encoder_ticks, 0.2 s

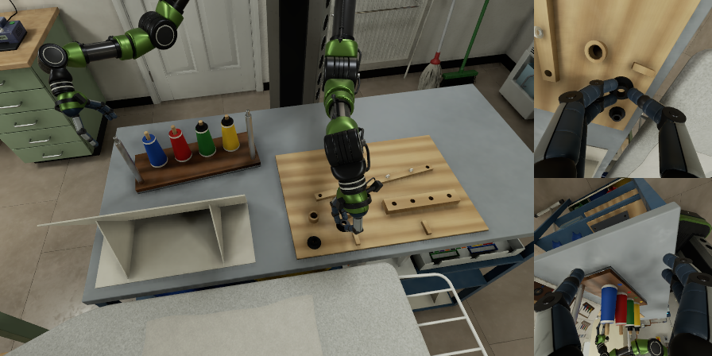R joints 24 48 56 42 -83 151, 715 -377 95, -11 40 -91, -96 -28 0, 110, tips 0 -65 146, 12 62 147, -12 63 147. L joints 16 44 61 -21 -71 -147, 735 449 66, 0 0 -100, 67 74 0, 13, tips 0 15 145, 12 -16 147, -12 -15 146. Torso joints 597. Base. Camera 1182 448 813, -54 -27 -80, -40 92 -4
2325,2592,2684,2526,1098,3771,110,0,-65,146,12,62,147,-12,63,147,2233,2551,2744,1810,1241,370,13,0,15,145,12,-16,147,-12,-15,146,597,0,0,2048

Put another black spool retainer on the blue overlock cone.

2325,2592,2685,2526,1098,3771,110,0,-65,146,12,63,147,-12,63,147,2220,2492,2865,1825,1188,333,0,0,11,144,12,-12,145,-12,-12,145,597,0,0,2048
